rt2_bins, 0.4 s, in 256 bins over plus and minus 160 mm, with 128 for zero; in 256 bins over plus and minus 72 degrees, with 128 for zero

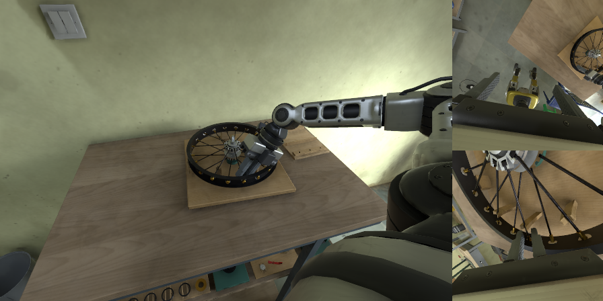R 395 -355 78, 19 51 -84, -33 -78 -54, 16. L 400 48 510, 0 0 -100, 0 -100 0, 110. Base. Head -39 39. Camera 106 -55 507, 60 -49 -63, -63 -77 0

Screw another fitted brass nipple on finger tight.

0 128 131 128 81 150 116 210 128 128 128 128 128 128 0 128 128 128 128 128
